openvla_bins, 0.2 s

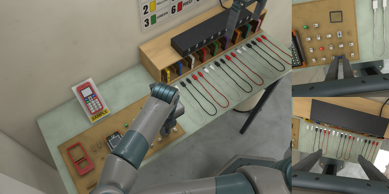R 348 -258 873, 7 53 85, 80 -54 27, 128. L 73 134 927, 7 53 85, 84 -48 23, 13. Base. Camera 904, -7 -53 -85

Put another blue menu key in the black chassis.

128 128 128 128 128 128 255 96 134 124 128 128 128 21 128 128 128
